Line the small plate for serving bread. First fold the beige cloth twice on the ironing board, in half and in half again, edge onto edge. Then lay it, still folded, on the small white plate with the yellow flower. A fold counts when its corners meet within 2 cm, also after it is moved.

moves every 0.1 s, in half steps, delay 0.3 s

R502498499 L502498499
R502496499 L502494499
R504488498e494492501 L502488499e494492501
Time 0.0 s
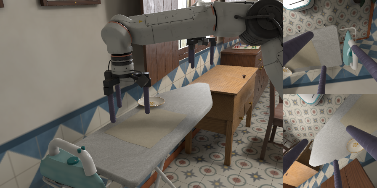C519 R568570540500600500443500418116e666516531 L485577423500600500444500417116e583513415

R504476498e495478503 L504476498e495480503
R504464498e495468503 L504464498e495468503
R504458498e494462501 L504456498e494464501
R502450499e492460497 L502450499e493462499
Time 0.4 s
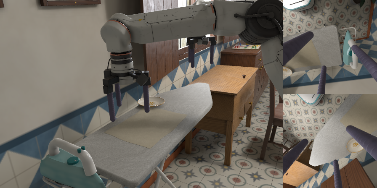C519 R568568541500600500443500418116e666515531 L485576423500600500444500417116e583512415

R502446499e491460496 L502448499e492462497
R502452499e493462499 L502454499e493462499
R502458499e494462501 L502458499e494464501
R502460499e494462501 L502458499e494464501
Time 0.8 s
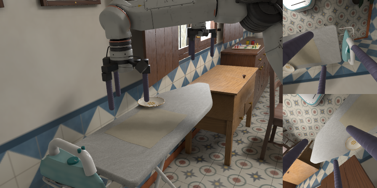C519 R568558540500600500444500417116e666507531 L485566423500600500444500417116e583503415

R502458499e494462501 L504458498e494464501
R502460499e494464501 L504460498e495464503
R502458499e494464501 L502458499e494464501
R503460501e495464503 L502460499e492464502
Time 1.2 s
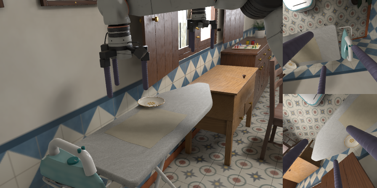C519 R568549540500600500444500417116e665497531 L485556423500600500444500417116e583494415

R504460498e495462503 L502460499e495464503
R504460498e494462501 L504460498e495464503
R502458499e494462501 L504458498e494464501
R502456499e492462502 L502456499e494464501
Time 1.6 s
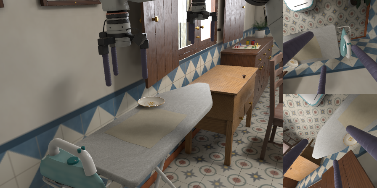C519 R568540541500600500443500417116e665489531 L485547423500600500444500417116e583485415

R502456499e492462502 L502456499e494462501
R504458498e494462501 L504458498e494462501
R504458498e494462501 L504458500e494464501
R502458499e494464501 L503458501e492464502
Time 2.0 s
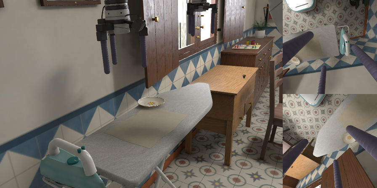C519 R568531540500600500444500417116e665480531 L485538423500600500444500417116e583476415

R502464499e493464504 L502464499e493464504
R502476499e494470505 L502476499e494470505
R502488499e494486505 L504488498e494486505
Re494500501
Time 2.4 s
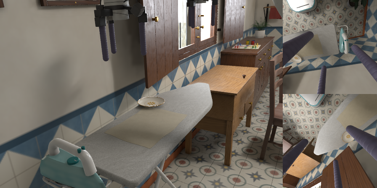C519 R568522540500600500443500418116e665471531 L485529423500600500444500417116e583467415

hold
L502496499
R504496498
R504498498500500500495 L504496498500500500495
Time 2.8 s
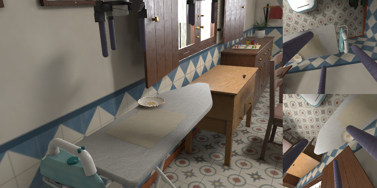C519 R567520541500600500443500418116e666466532 L485528423500600500444500417116e583463416

R497508495501498502500 L507506510501498502500
R487524488503494505488 L512520528503494505487
R476544483507492510500 L518536545507492510500
R467558479508490512491 L525548557508490512491
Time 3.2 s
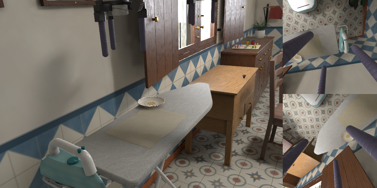C519 R567520540500600500444500417111e666466531 L485527423500600500444500417114e583463416

R462570474511486512500e484516517 L528558564511486512500
R460578474513484516490e483520520 L528566569512484514490e539498523
R460584474513484516500e480518514 L526572568513484516500e529490496
R459584472513484516489e474518511 L525574566514484515489e519486484
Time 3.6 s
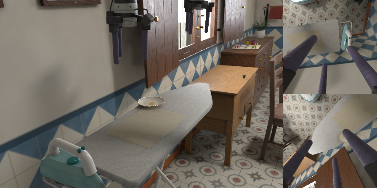C519 R561531536493600505450501414094e665467532 L489537434493600505450500414094e590463421

R460586474515482517500e471518510 L522576561516484514500e508492489
R461590477515482517490e467518506 L518580558518484513490e500498496
R463596481515484517500e462520501 L517584556519484515500e494504505
R465596484517484516489e458520497 L514588554517484516489
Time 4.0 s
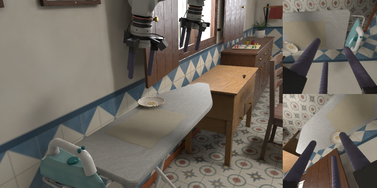C519 R552550531481597513460505408073e661471535 L494554449481597513461504408073e598461423

R469596487519484515500e453518492 L510588546516484514500
R473594491519484515500 L507586539518484513500
R478586493516484514489 L502580530520486512489
R484574495514488511500e456518484 L498568519517488511500
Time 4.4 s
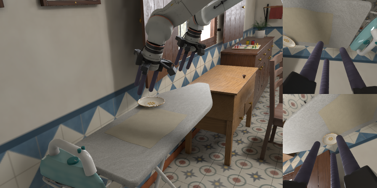C519 R543571527469592522471513405052e653474535 L497573461468592522471512405052e599461424

R486562498513490509500 L497560513513490509500
R487562502512490510494 L498560510513492507494
R491568505511492508500 L496564509510492506500
R491574505509494504500e452538493 L492568506510492506500e396550450
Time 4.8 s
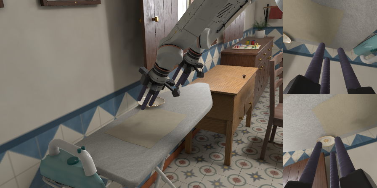C519 R538590526458586529480523405041e643477531 L497590467458586529480522405041e588463421

R490576507506496504500e454550506 L490574507507496505500e403560464
R493578508e454556512 L491578509
R495570507 L493570508
R496554505 L496554505
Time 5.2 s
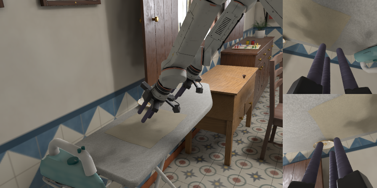C519 R535606527453582533484529406035e633482527 L496606469453582533484528405035e567470410

R501532502 L500532500
R503510501
hold
hold
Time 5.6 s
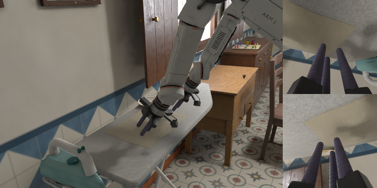C519 R534620528453582533484529406035e625492529 L494620471452582533484529406035e553483407

hold
L500500500
hold
R504496500
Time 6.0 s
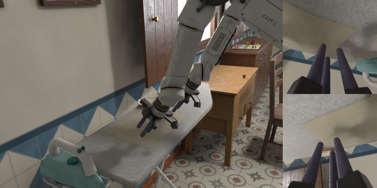C519 R534621528452581533484529406035e624494529 L494621471452581533484529406035e551484407

hold
hold
hold
R503502501 L503502501
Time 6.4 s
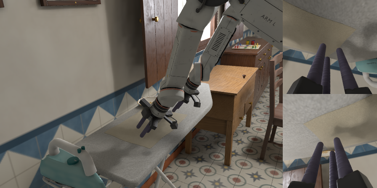C519 R534621529452581533484529406035e624494529 L494621471452581533484529406035e551484407

R501522502 L501522502
R499540503 L501540502
R501540502 L499538503
R502526499 L501524502
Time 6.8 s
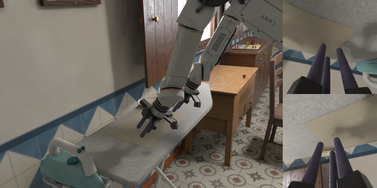C519 R534621529452581533484529406035e624494530 L494622471452581533484529406035e551484407

R506510495502500504500 L508510494504500503500
R512504487503500505500 L512506487505500504500
R517502480505500509500 L517504480505500506500
R522502473505500511500 L522504473507498510500
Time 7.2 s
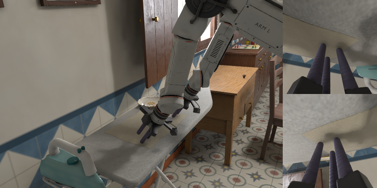C519 R534629529452581534484530406035e621499530 L493628472452581533484529406035e547490408

R527502468508500512500 L526504467508498512500
R526502467508500512500 L527504466508500512500
R523502470505500511500 L523504470507500510500
R518502477504500507500 L518504477505500506500
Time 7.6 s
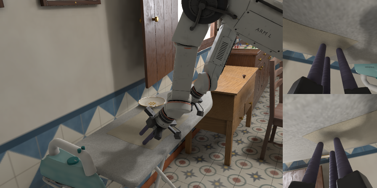C519 R536628526446576537482533407035e621500531 L496628468446575537482533407034e543493400

R512504487502500504500
L507506492
L506506495
R506504495
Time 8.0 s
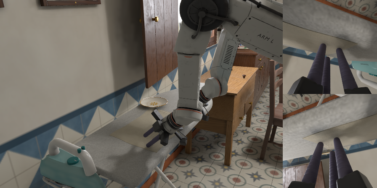C519 R540628521441569541479536409035e620502530 L500628463441569541479536409034e539496392

hold
R502504490 L502504490
R498504483 L498504483
R494504479 L493504477
R491504478 L489504474
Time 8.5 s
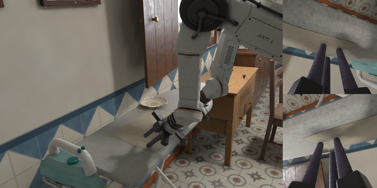C519 R540628521440569541479536409035e619502530 L500628463441569541479536409034e539496392

R491504478 L490504476500498500500
R494504479 L494504479
R501504479 L499504480
R506504481 L503504480
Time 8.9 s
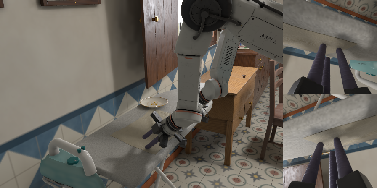C519 R538628517441569541479537409035e618502527 L498628459441569541479536409034e539496388

hold
R507504492 L504504491
hold
R504504495
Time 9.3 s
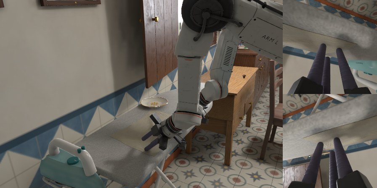C519 R538628514441569541479536409035e616503525 L498628457440569541479536409034e539497385

R506504495
R512502492501500502500 L509504491501500502500
R517502489503500505500 L515502486505500504500
R523500484505500511500 L524502481506500508500
R530500480509500513500 L529502478508500512500
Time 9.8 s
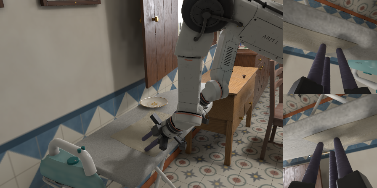C519 R538628513440569542479537409035e616502525 L498628456440568541479536409034e539496385

R532500479509500513500 L534502478509500513500
R532500479509500513500 L534502478509498513500
R528500484508500512500 L528502484508498512500
R521500489505500509500 L520502487506500508500
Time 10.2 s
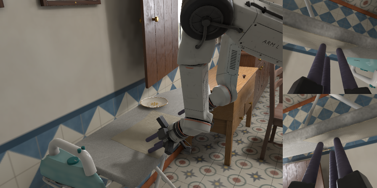C519 R542627510435561545476540411035e614504523 L502627453435561545475539411034e537500381

R513496495 L514498493
R508492498501502502500 L511494495e501502488
R510486497 L511486495500500500500
R512480494501500502500 L512480494503500501500
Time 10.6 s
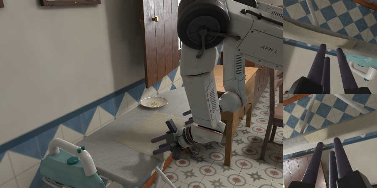C519 R547627507430553548473542413035e611507520 L506627450430553548472542414034e535504381

R519484488502500504500 L519486488
R528496484 L528494484502500504500
R537500476504500503500e489514492 L537498476503500505500
R545502470505500504503e486522489 L544502471503500505503
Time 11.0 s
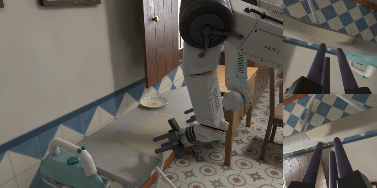C519 R548624506430552548472542414035e612505519 L508625448430552549472543414035e536503378

R547514469503500505500e484546504 L545512470503500505500
R540528473503500505505e482562518 L543528474502500504507
R525542487e486572525 L525542487
R506548499e493572530 L506548499501500502503
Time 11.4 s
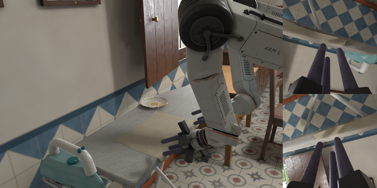C519 R557625500428549549471544415038e610507517 L516625443429549550471544415035e535505377

R493540508e498550521 L492538506
R486524512e499526507 L486522512
R490508507 L491508509
R499500503500500500503
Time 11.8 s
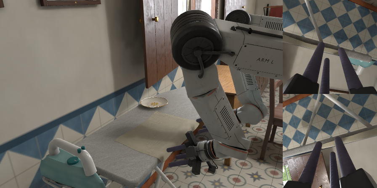C519 R560634498428548550470544415043e607522522 L520634440428548550470544415045e531516381

R503498501
hold
hold
hold
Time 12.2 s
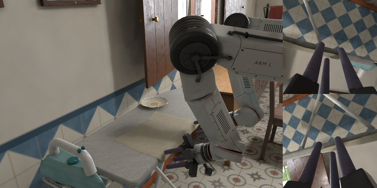C519 R558636499428547550470544415045e607525523 L518636442428548550470544415045e530518382

hold
hold
L504496500
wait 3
R486492512 L486492512
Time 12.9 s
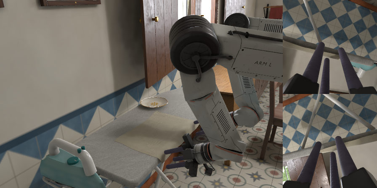C519 R558636499428548550470544415046e607525523 L518636442428548550470544415045e530518382

R471488522500500500486 L472488524500500500486
R478484518 L479484520
R495482507500500500469 L495480507500500500470
R504482498 L504482498
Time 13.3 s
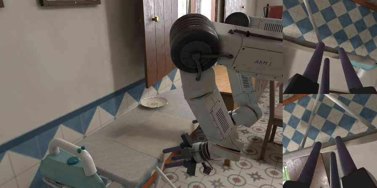C519 R556635501428547550470544415046e607524523 L516635443428547550470544415045e531517382

R506486499500500500491 L504482498500500500482
R504488500498500501493 L504488500
R504492500498500501494 L504492500
R504494500500500500495 L504494500
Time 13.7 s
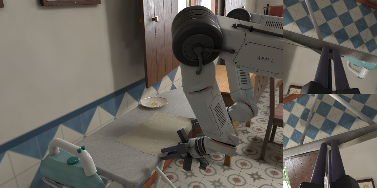C519 R554632502428547550470544415012e608521524 L514632445428548550470544415010e532514381

R504494498500500500495 L504492498
R504494498500500500495
R504494500 L503494501
hold
